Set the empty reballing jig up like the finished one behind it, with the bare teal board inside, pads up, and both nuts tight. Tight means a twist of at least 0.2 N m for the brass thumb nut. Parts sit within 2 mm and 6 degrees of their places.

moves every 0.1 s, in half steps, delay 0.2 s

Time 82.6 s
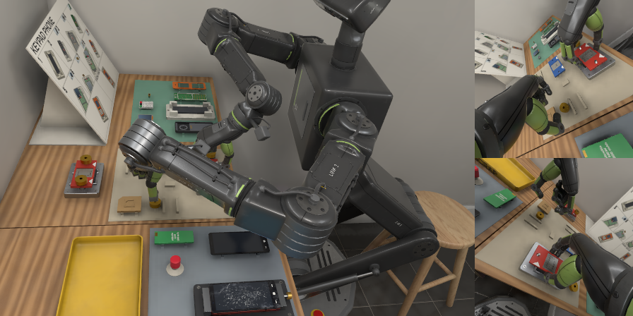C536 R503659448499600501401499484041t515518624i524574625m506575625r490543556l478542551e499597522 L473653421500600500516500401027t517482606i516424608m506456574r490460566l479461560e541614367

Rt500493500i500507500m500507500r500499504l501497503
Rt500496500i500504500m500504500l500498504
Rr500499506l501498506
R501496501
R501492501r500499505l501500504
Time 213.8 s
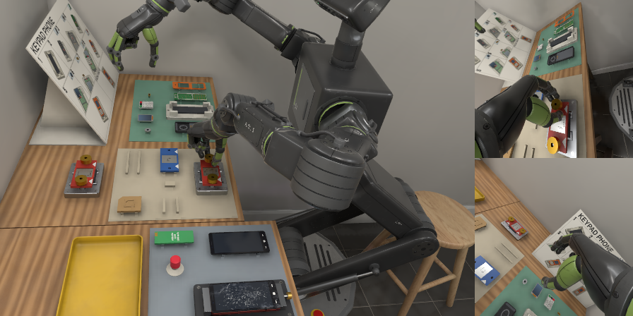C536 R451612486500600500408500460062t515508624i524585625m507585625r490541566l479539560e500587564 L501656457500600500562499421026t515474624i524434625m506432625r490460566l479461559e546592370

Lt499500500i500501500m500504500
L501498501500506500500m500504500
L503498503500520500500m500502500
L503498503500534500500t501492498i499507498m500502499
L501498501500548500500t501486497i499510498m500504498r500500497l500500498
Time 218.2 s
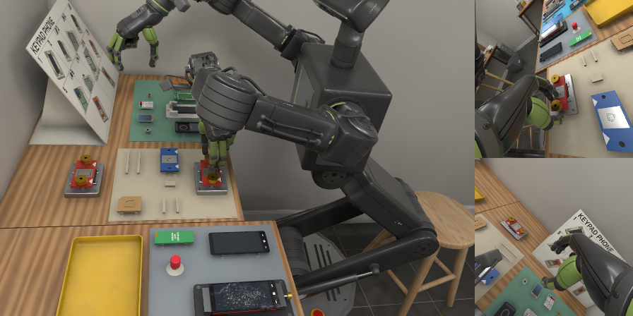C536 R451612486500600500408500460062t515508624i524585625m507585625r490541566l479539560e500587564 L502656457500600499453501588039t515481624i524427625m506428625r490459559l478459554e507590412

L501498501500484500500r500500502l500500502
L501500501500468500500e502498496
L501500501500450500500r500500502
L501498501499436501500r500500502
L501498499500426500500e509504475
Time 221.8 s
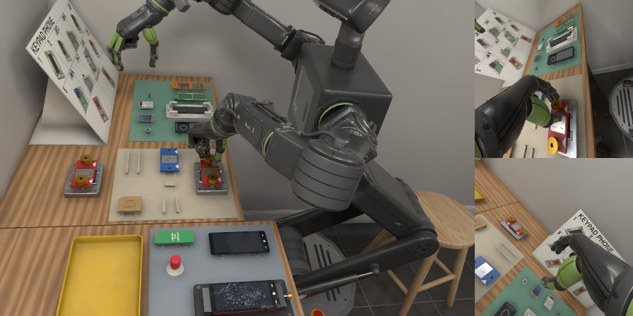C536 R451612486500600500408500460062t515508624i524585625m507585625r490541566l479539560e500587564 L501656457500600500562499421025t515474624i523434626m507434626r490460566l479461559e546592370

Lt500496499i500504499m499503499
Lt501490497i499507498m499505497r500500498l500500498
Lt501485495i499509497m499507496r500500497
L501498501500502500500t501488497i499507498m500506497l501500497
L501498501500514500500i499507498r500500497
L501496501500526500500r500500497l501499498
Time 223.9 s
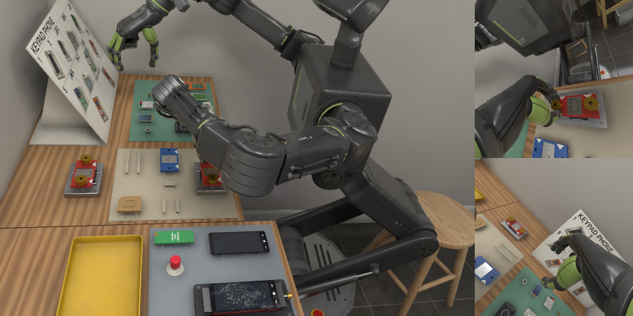C536 R451612486500600500408500460062t515508624i524585625m507585625r490541566l479539560e501587564 L502656458500600500419500441017t515471624i524438625m507439625r490457556l478458551e520602385

L503498500500568500500t502486496i499508497m500505498
L503498500500568500500t502484495i499509497m500506498e472498546
L501498499500568500500t502489497i499506498m500503499
L503498497499570501500e479492542
L503498497499570501500e486468543
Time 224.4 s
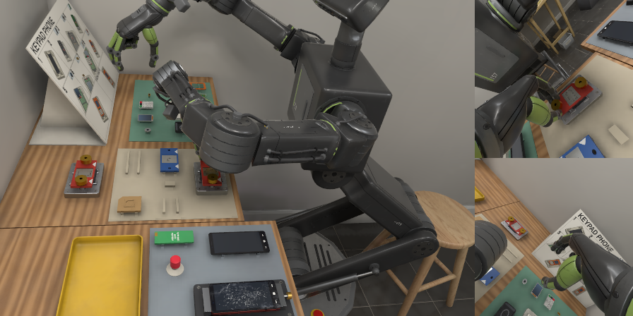C536 R451612486500600500408500460062t515508624i524585625m507585625r490541566l479539560e500587564 L502656458500600500400500510017t515471624i524438625m506439625r490457556l478458551e511601398

L501498499499568501500e493450545
L501498499500568500500t501488497e499450542
L501498499499566499500e500460535
L501498499499558499500i499507498
L501498499500546500500e498492513
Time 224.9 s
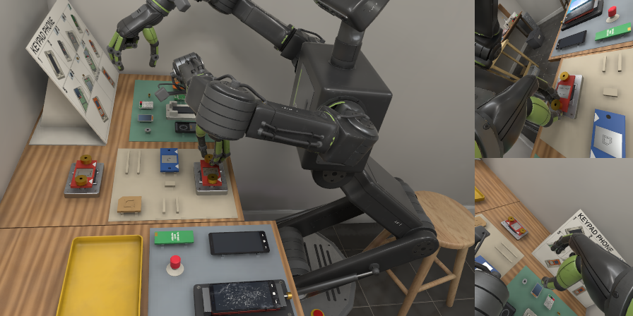C536 R451612486500600500408500460062t515508624i524585625m507585625r490541566l479539560e500587564 L502656457500600500427500569018t515471624i524438625m506439625r490457556l478458551e508593409

L501498499500534500500
L501498499500518500500
Lt501486496m500504498
Lt501488497m500503499
Lt501487497
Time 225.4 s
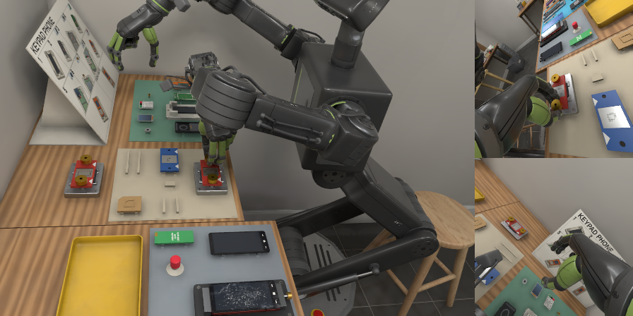C536 R451612486500600500408500460062t515508624i524585625m507585625r490541566l479539560e500587564 L502656457501600499453501588018t515471624i524438625m506439625r490457556l478458551e507590413

Lt501486496i499508498m500504499
Lt501484495i498509497m500505498
Lt501487496i499507498m500504498
Lt500496499i500502499m500501499
Lt500501500i500499500m500499500
Lt500503500i500496500m500496500
Lt500505500i500495500m500494500
Lt500509500i500490500m500488500r500502503l500500503
Li500492500m500491500r500501503l500501503
Lt500503500r500502507l501502506
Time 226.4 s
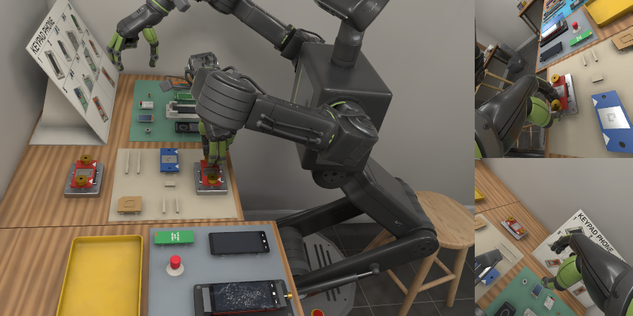C536 R451612486500600500408500460062t515508624i524585625m507585625r490541566l479539560e500587564 L502656457501600499453501588027t515476624i524434625m506435625r490457556l478458551e507590412

Lr500501503l500501504
Ll500500503
L501498501500498500500r500500502l500500502
L501498501501484501500t500499500r500500503
L503498500500468503500
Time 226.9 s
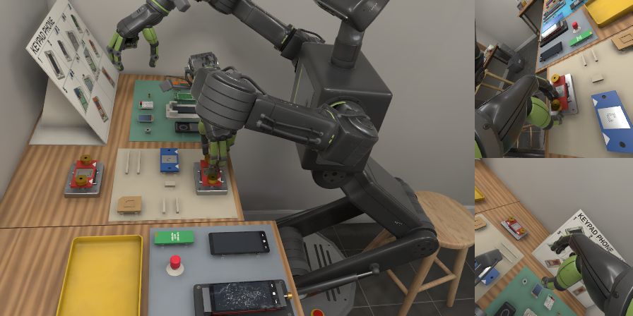C536 R451612486500600500408500460062t515508624i524585625m507585625r490541566l479539560e500587564 L502656457501600499453501588038t515480624i524427625m506427625r490459562l478460557e507590412

L501500499499450501500r500500502l500500501e505502490
L500500500500436500500
L501498501500426500500r500501501e509504475
L501498499500420500500r500501501l501501501
L501498499501418501500e517502459
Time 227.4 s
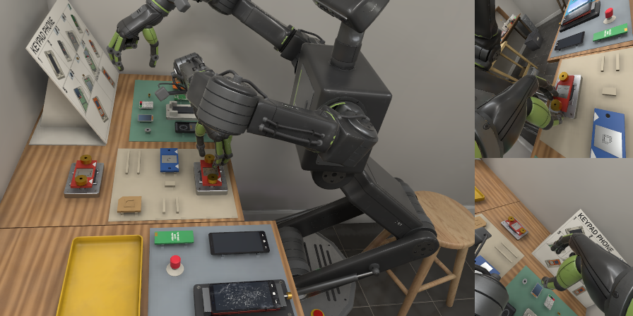C536 R451612486500600500408500460062t515508624i524585625m507585625r490541566l479539560e500587564 L502656457500600499425500566038t515479624i524427625m506427625r490459565l478460559e508591410

L503498500501418501500
L501496501500418500500e527500453
L503498500500418500500
L501498501501418501500e538500445
L501498501501420501500e540514440
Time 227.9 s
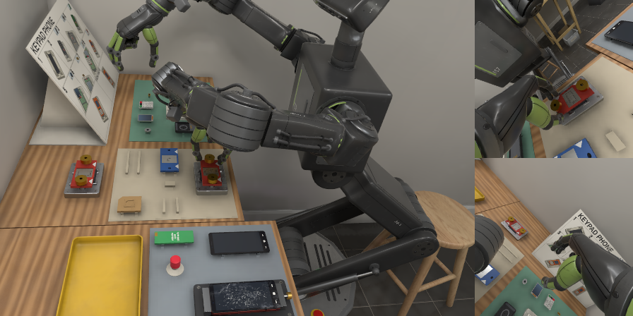C536 R451612486500600500408500460062t515508624i524585625m507585625r490541566l479539560e500587564 L502656457500600499401500486038t515479624i524427625m506427625r490460566l479461560e513591399

L500496500500420500500
L500498500500418500500
L501498501501418501500
L504498502501420501500
L503496500500418500500
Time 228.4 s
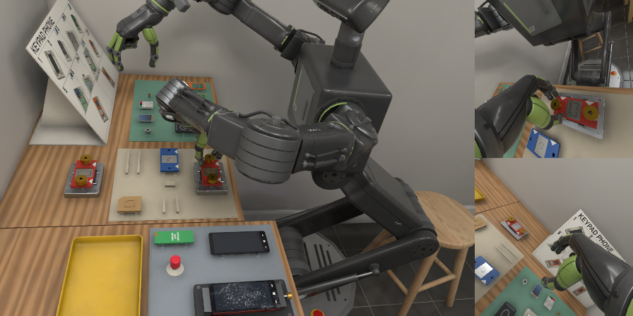C536 R451612486500600500408500460062t515508624i524585625m507585625r490541566l479539560e500587564 L501656457500600499439499421038t515479624i524427625m506427625r490460566l479461560e525594383

L501498501500418500500
L501498501500418500500e552498468
L501498501499418501500
L501496501499422501500e537492484
L501496501501430501500
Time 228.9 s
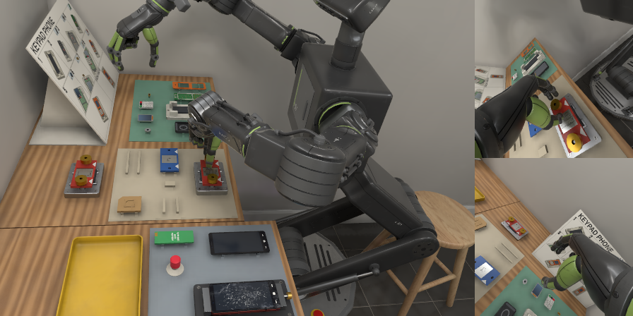C536 R451612486500600500408500460062t515508624i524585625m507585625r490541566l479539560e500587564 L502656457501600499512499401038t515479624i524427625m506427625r490460566l479461560e540593372

L501498501501442501500e514496495
L501498501500458500500e502506496
L500498503500478500500
L500498503500492500500
L501498501
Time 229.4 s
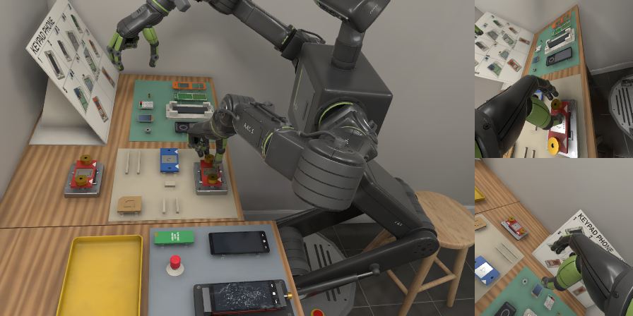C536 R451612486500600500408500460062t515508624i524585625m507585625r490541566l479539560e500587564 L502656457500600500560500420038t515479624i524427625m506427625r490460566l479461560e546592370

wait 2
Lt500496500i500505500m500504500
hold
Lt500496500i500505500m500504500
Lt500496500i500505500m500504500
Li500505500m500504500
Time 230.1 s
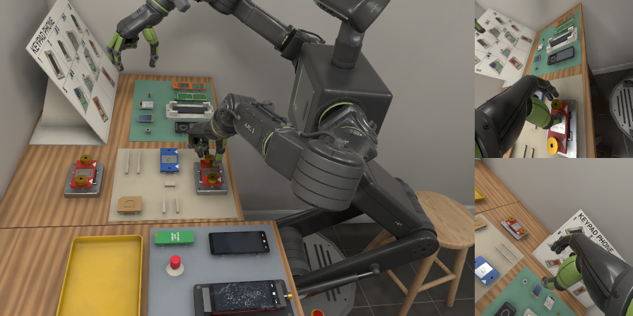C536 R451612486500600500408500460062t515508624i524585625m507585625r490541566l479539560e500587564 L501656457500600500562500421032t515477624i524430625m506430625r490460566l479461560e546592370

Lt500497500i500505500m500504500
Lt500496500i500505500m501504500
Li500501500m501504500
L501498501500502500500t500501500m500504500
L501498501500514500500m500502500
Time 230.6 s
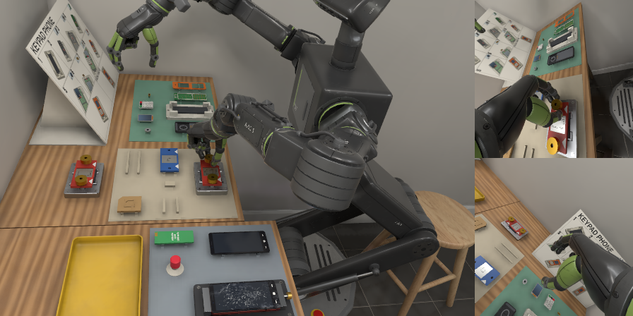C536 R451612486500600500408500460062t515508624i524585625m507585625r490541566l479539560e500587564 L501656457500600500562500421022t515473624i524436626m506435625r490460566l479461560e546592370

L503498503500526500500t501493499i499506499m500502499l500500499
L503498503500540500500t501486497i499509498m500505498r500500497l500500498
L503498500500554500500l501500497
L503498500500564500500t501487497i499508498m499505498r500500497
L503498503500568500500i498509497m499506497r500500497l501500497
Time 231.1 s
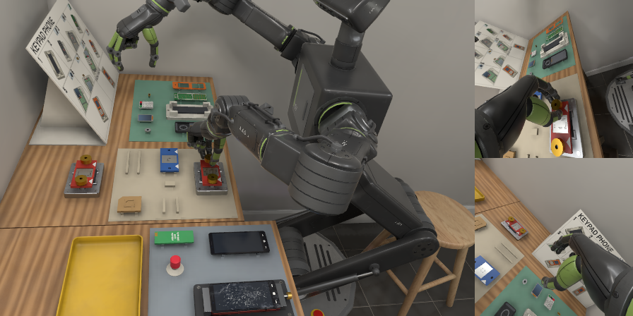C536 R451612486500600500408500460062t515508624i524585625m507585625r490541566l479539560e500587564 L501656457500600500546500411019t515471624i524437626m507438625r490460565l479461559e545594369

L503498503500570500500t501486496i498511497m500507497r500500497
L503498503500570500500t501489497i499509497m500505498r500500497l500500498e454508524
L501498501500570500500r500500497l500500498
L501498501500570500500l500500498
L503498500500570500500r500499498l500499498
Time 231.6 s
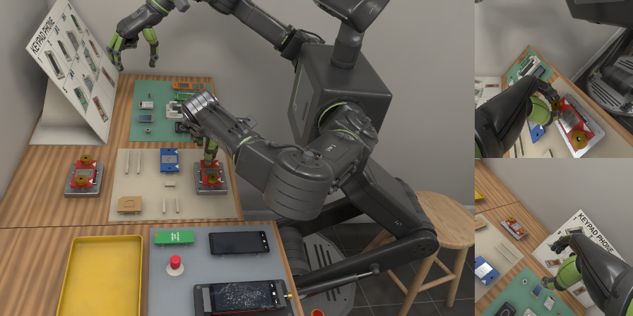C536 R451612486500600500408500460062t515508624i524585625m507585625r490541566l479539560e500587564 L501656457500600500485500401017t515470624i524438626m506439625r490460561l480461555e536600373

L503498500499570501500e451500541
L503498500499568501500
L503498500500570500500t501488497r499499499l500499499
L503498500499568499500e458500548
L503498500499568499500
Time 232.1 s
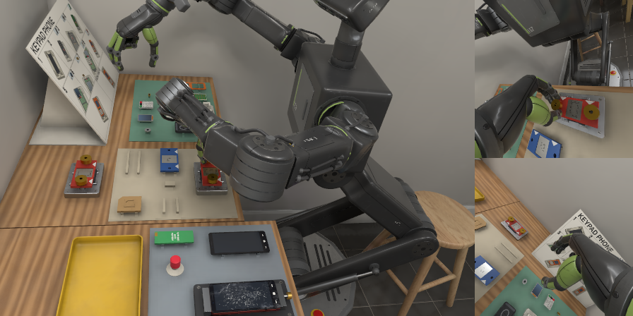C536 R451612486500600500408500460062t515508624i524585625m507585625r490541566l479539560e500586564 L502656458500600500427500432018t515471624i524438626m506438625r491460558l479460552e522601383

L503498500500568500500r500499499l500499499e463496548
L503498500500570500500
L503498500499570501500
L504498499499568501500t502488497r500498499e476498545
L504498499500568500500e480490540
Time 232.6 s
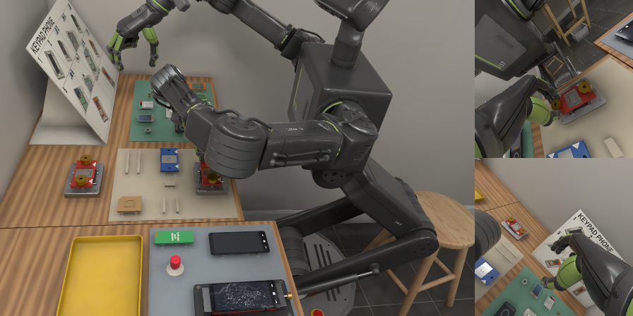C536 R451612486500600500408500460062t515508624i524585625m507585625r490541566l479539560e500586564 L502656458500600500400500490017t514471624i524438626m506439625r490458557l478458551e512601395

L501498499499568499500e486470543
L501498499500568500500t502485496i498508498e493452545
L501498499499568501500t502487496m500503499e500450541
L501498499499564501500e500460535
L501498499500558500500
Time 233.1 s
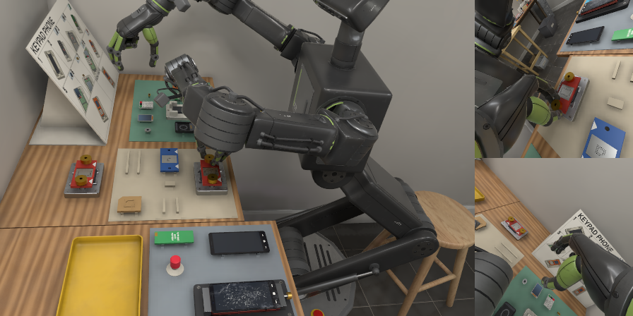C536 R451612486500600500408500460062t515508624i524585625m507585625r490541566l479539560e500587564 L502656457500600500412501547017t514471625i524438625m506439625r490457556l478458551e508595407

L500498500500548500500
L500498500500534500500e498496510
L500498500500518500500
hold
Lt502486496i499509497m500504499
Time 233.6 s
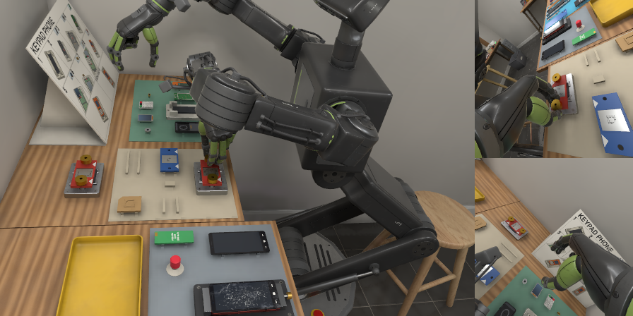C536 R451612486500600500408500460062t515508624i524585625m507585625r490541566l479539560e500587564 L502656457500600499451501587018t515471624i524438626m506439625r490457556l478458551e507590412

Lt502484495i499510496m500505498
Lt502482495i498511496m500506498
hold
Lt502487496i498508497m500504498
Lt501496499i500503499m500501499
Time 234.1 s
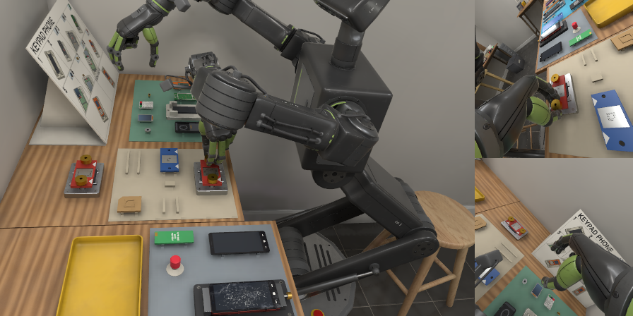C536 R451612486500600500408500460062t515508624i524585625m507585625r490541566l479539560e500587564 L502656457500600499453501588017t515471624i524438626m506439625r490457556l478458551e507590413

Lt500501500i501499500m500499500
Lt500503500i501497500m500497500
Lt500505500i500495500m500495500
Lt501510500i500489500m500488500r500502504l500502504
Lt501507500i499492500m500490500l500501503
L503498500t501503500m500494500r500502507l501502506
Lr500500504
Lr500500504l500500503
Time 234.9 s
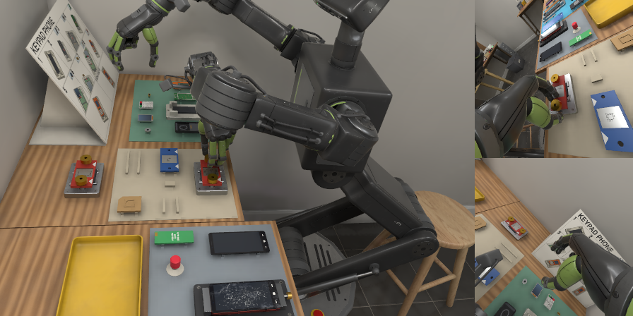C536 R451612486500600500408500460062t515508624i524585625m507585625r490541566l479539560e500587564 L502656457500600499453501588037t515480624i524428626m506428625r490458559l478460553e507590413

L503498500500498500500l500500502
L503498500500486500500r500500502l500500502
L503498500500468500500
L501500499500450500500r500501501e503502489
L501500499500436500500r500501501
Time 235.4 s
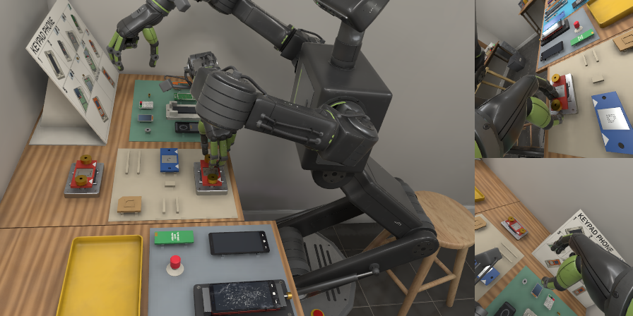C536 R451612486500600500408500460062t515508624i524585625m507585625r490541566l479539560e500587564 L502656457500600499449501586038t515480624i523427626m506426625r490459564l479461558e507590412

L501498501500426500500
L501498501500420500500r500500501e514502468
L501498501501418501500
L503496500500418503500e522500457
L503498500500420500500
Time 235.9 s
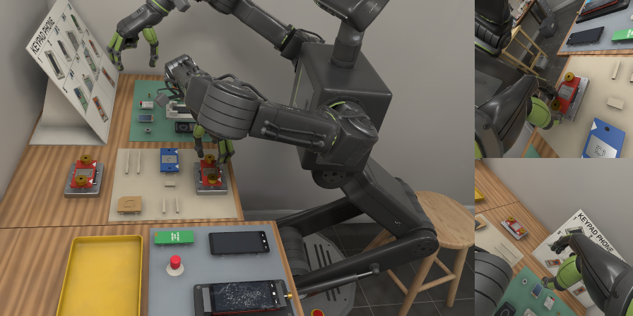C536 R451612486500600500408500460062t515508624i524585625m507585625r490541566l479539560e500587564 L502656457501600499408501540038t515480624i523427626m506426625r490460566l479461559e509591407

L500498500500418500500e531500449
L500498500500418500500
L501498499501420501500e541516439
L503498500501420501500
L501498499500418500500
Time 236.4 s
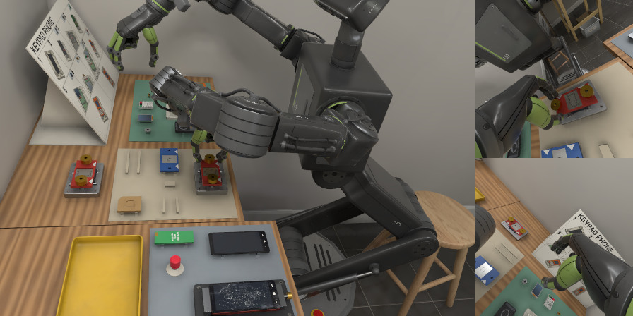C536 R451612486500600500408500460062t515508624i524585625m507585625r490541566l479539560e500586564 L502656457500600499407500464038t515480624i523427626m506426625r490460566l479461559e517591393

L500498500500418500500
L501498501500418500500
L501496501500418503500
L501496501500418503500
L503498500500418500500e552498468
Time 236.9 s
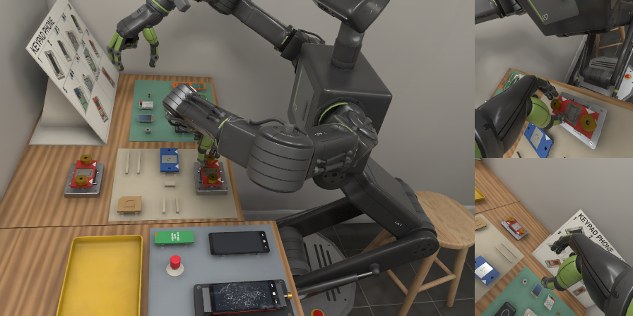C536 R451612486500600500408500460062t515508624i524585625m507585625r490541566l479539560e500587564 L501656457501600499452500412038t515480624i523427626m506426625r490460566l479461559e531594378

L504498502500418500500
L501498501500422500500e537492484
L500498503501430501500
L500498503500444500500e510496496
L501496504500458500500e499508496
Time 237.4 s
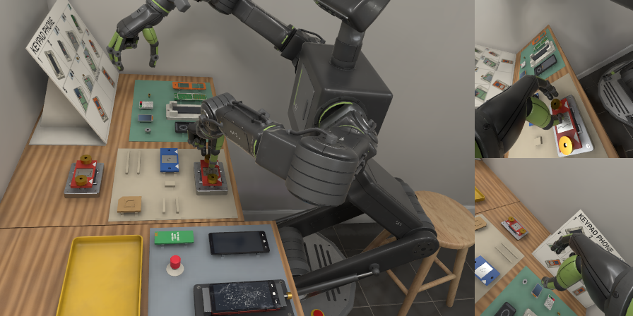C536 R451612486500600500408500460062t515508624i524585625m507585625r490541566l479539560e500587564 L502656457500600499533499406038t515480624i523427626m506426625r490460566l479461559e544592371

L501498501500476500500
hold
L501498501
hold
hold
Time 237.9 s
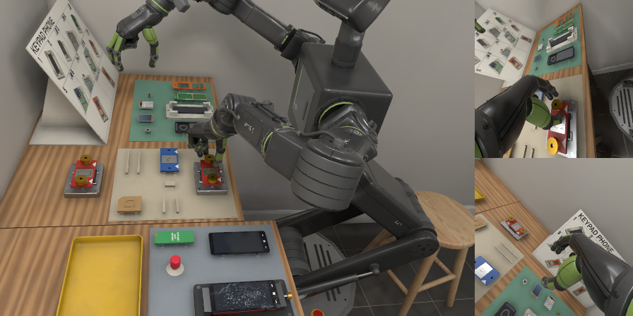C536 R451612486500600500408500460062t515508624i524585625m507585625r490541566l479539560e500587564 L501656457500600500562500421038t515479624i523427626m506426625r490460566l479461559e546592370

Lt500495500i500505500m500504500
hold
Li500505500m500504500
Lt500496500i500506500m500504500
Lt500496500i500505500m500504500
Lt500496500i500506500m500504500
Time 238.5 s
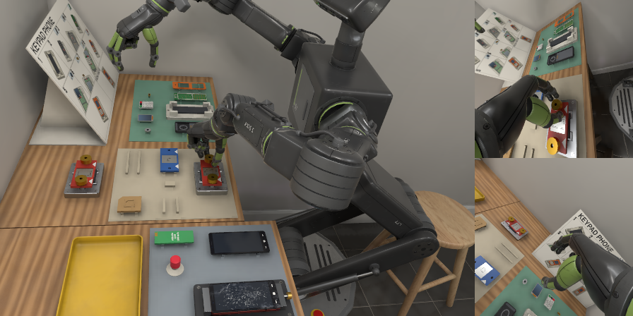C536 R451612486500600500408500460062t515508624i524585625m507585625r490541566l479539560e500587564 L501656457500600500562499421029t515475624i523432626m506430625r490460566l479461559e546592370

Lt500496500i500506500m500504500
Lt500501500i500501500m500504501
L501498501500508500500m500504500
L501498501500520500500m500505500
L501498501500536500500t500497499i500504499m500501499
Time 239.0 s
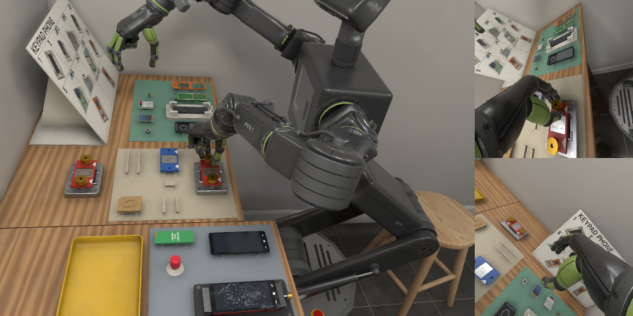C536 R451612486500600500408500460062t515508624i524585625m507585625r490541566l479539560e500587564 L501656457500600500562500421021t515473625i524437626m506436625r490460566l479461559e546592370

L503498503500550500500t500491498i499507498m500503498r500500499
L504498502500562500500t501485496i499510497m500506497r500500497l500500497
L503498500500570500500t501485496l501500497
L503498500500572500500t501489497m500505498r500500497
L504498502500574500500t501488497m500506498r500500497l501499498e455512523
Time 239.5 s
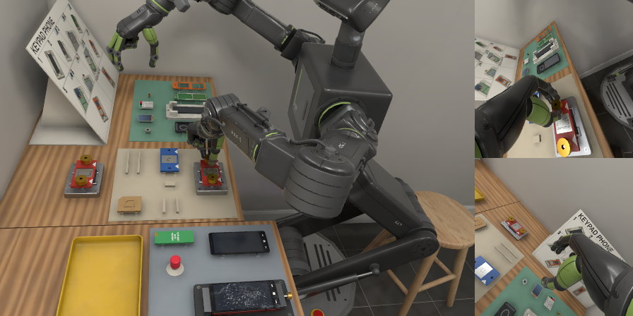C536 R451612486500600500408500460062t515508624i524585625m507585625r490541566l479539560e500587564 L501656457500600499528499404018t515471624i524437626m506439625r490460565l479461559e543596370

L504498502500574500500t502486496i498510497m500507497l500500498
L503498500500574500500t502484496i498511497r500500497l500500498
L503498500500574500500r500500497l500500498e447504540
L504498499500574500500l500499498
L504498499499570501500r500499497l500499498
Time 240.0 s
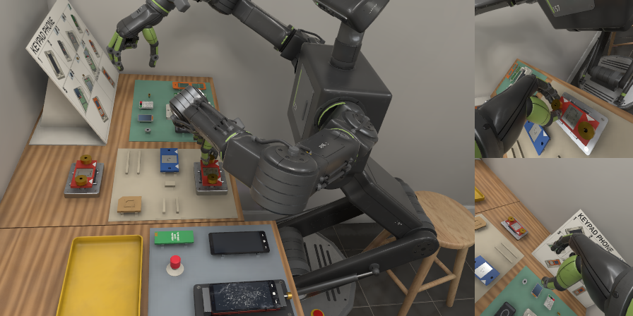C536 R451612486500600500408500460062t515508624i524585625m507585625r490541566l479539560e500587564 L501656457500600500467500406017t515470624i524438626m506439625r490460561l479460555e531601376

L504498499497566500500e456500544
L504498499499556499500
L501498499500544500500t504484495r499499499l500499499
L501498499499528501500
hold
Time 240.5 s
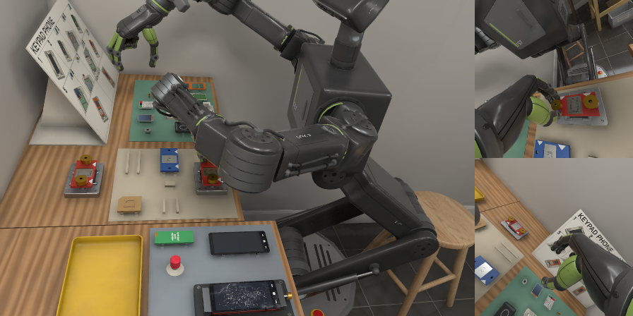C536 R451612486500600500408500460062t515508624i524585625m507585625r490541566l479539560e500587564 L502656458501600500414500450017t514471624i524438626m506439625r490459557l479459552e518602387

Lr500499499
hold
hold
L503498497499510501500
L503498497500524500500e488494517
L501498499500536500500
